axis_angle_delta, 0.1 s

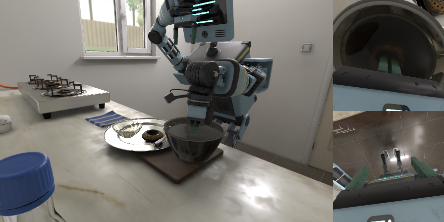R 365 -28 363, 0 0 -100, 0 -100 0, 110. L 738 353 44, 16 3 -99, -81 -56 -15, 5. Camera 1132 652 299, -66 -69 -29, -73 69 2

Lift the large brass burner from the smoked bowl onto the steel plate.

right position: 0.0 0.0 0.0
left position: -0.3 0.0 2.3; rotation: 0.41 -0.90 -0.18 0.1; gripper: 1.2
